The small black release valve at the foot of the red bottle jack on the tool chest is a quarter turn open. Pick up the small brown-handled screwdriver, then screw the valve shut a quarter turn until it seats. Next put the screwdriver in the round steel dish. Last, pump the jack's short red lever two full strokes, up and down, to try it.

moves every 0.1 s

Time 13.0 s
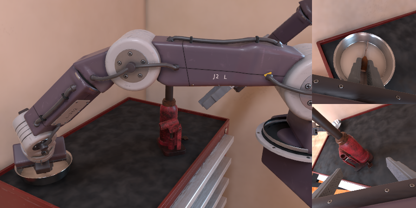C523 R538598480426565482505533594110e617514451 L425621426476574563593499536015e493532377

L502504499
L502500499
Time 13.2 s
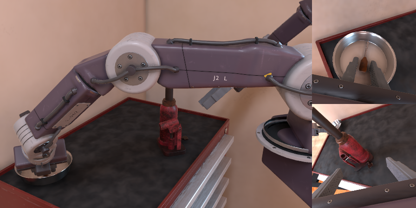C523 R538597480426565482505533594110e617514451 L426622426476574563593500536037e493533377

hold
hold
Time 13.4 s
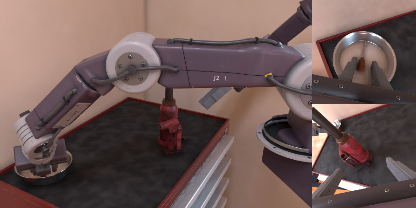C523 R538597480426565482505533594110e617514451 L425622426476574563593500536036e493533377

hold
hold
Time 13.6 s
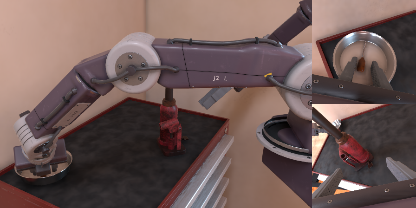C523 R538597480426565482505533594110e617515451 L425622426476574563593500536036e493533377

L506486496501499499500
L511474493502498496505
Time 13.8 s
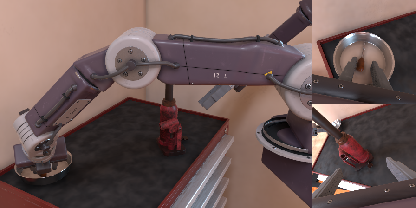C523 R538598480426565482505533594110e617515451 L426619425476574563593499537036e493531376

L516472494504497491500
L520477499507496487503
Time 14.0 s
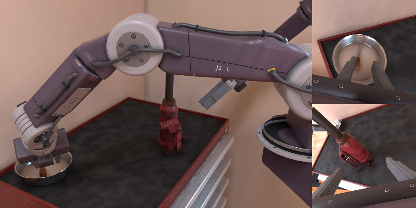C523 R538597480426565482505533594110e617515451 L430614424480573565592491539041e494525375

L522482504509495484500
L524485507509494483500
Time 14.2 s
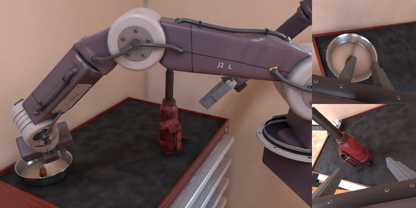C523 R538597480426565482505533594110e617515451 L434610425485571569588478542039e494523374

L526488509509494483500
L529489510509495483500
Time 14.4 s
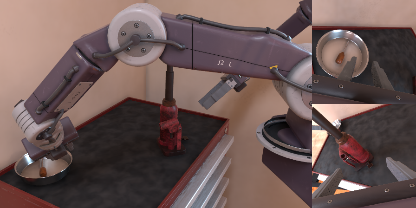C523 R538598480426565482505533594110e617515451 L439608427491568573583465544039e495521374

L532491511509495484500
L534492512509495484503
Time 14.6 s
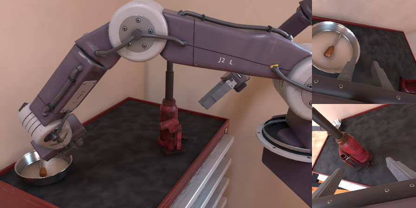C523 R538597480426565482505533594110e617515451 L446607430495564577576453545039e495519374

L536493513509495484500
L538494514509495483500
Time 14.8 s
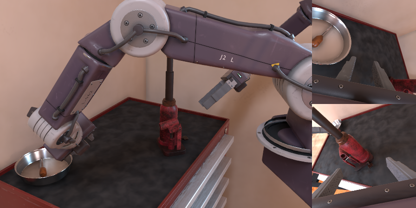C523 R538597480426565482505533594110e617515451 L453606433499560580568441544042e496517374

L539495513509495483500
L540496512509495484500
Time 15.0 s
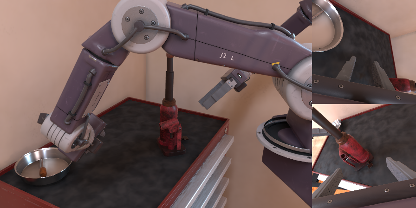C523 R538597480426565482505533594110e617515451 L461605436503554584558431543042e496516375

L541496512509495484500
L542496511509495484500
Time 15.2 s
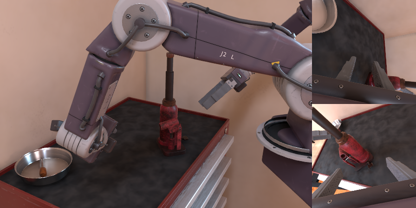C523 R538597480426565482505533594110e617515451 L469604439505548587548422540042e497515375

L542497510509495484505
L541498509509495484500
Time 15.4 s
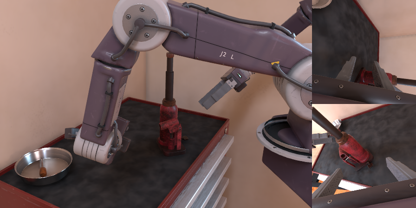C523 R538597480426565482505533594110e617515451 L478604441506542591537415537042e497515376

L540498508509495483500
L539497507509495483500
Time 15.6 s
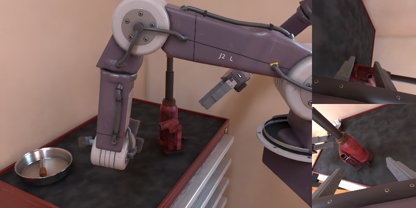C523 R538597480426565482505533594110e617515451 L486604442507535593524409533047e496517376

L537497506509495484497
L534497505509495484500
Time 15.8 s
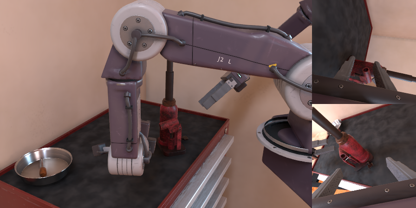C523 R538597480426565482505533594110e617515451 L493603444507528596512405527047e495520377

L531498504509494484500
L527498503509494484500
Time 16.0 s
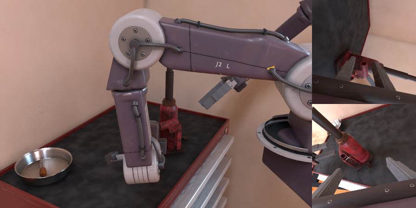C523 R538597480426565482505533594110e617515451 L499603445505522597500402522044e495524378

L522498503510495484500
L517497502509495484500
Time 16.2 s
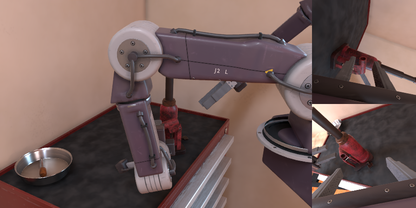C523 R538597480426565482505533594110e617515451 L503603446504514599488402514044e494529379

L512498501507496487500
L506498500505497492500
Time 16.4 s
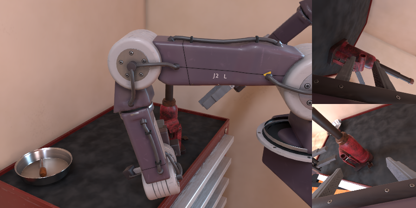C523 R538597480426565482505533594110e617515451 L505603446502510600479403510044e493533379

L503499500503499496500
hold
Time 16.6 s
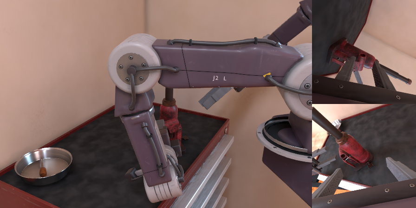C523 R538597480426565482505533594110e617515451 L505603446501508600476403508044e493534379

hold
hold
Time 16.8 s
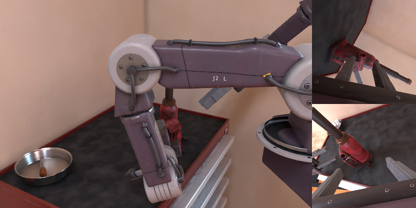C523 R538597480426565482505533594110e617515451 L505603446502508600476403508044e493535380

L501488505
L501480512
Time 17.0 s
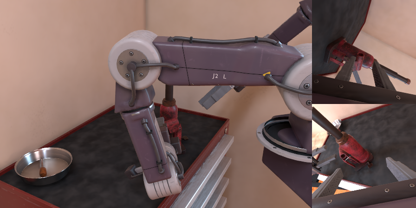C523 R538597480426565482505533594110e617515451 L505600447502508600476403508044e494533380

L502487521
L502501527
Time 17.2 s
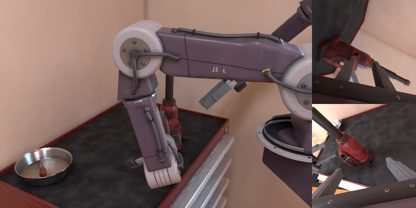C523 R538597480426565482505533594110e617515451 L505598452502508600476403508044e495529385

L502511524
L501514516
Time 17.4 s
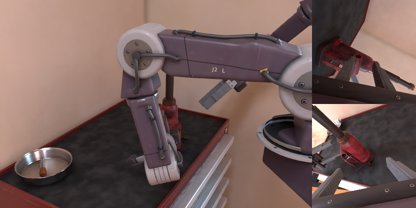C523 R538597480426565482505533594110e617515451 L505601457502508600476403508044e496531391

L501513510500499500500
L502510507
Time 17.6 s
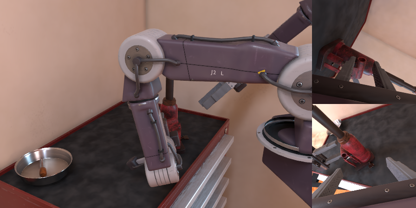C523 R538598480426565482505533594110e617515450 L505604459501508600476403508044e497534393

L502505502
hold
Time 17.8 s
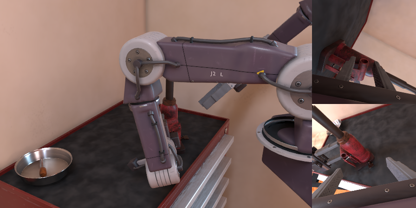C523 R538598481426565482505533594110e617515451 L505605460501508600476403508044e497536394

hold
L501499499500500500475
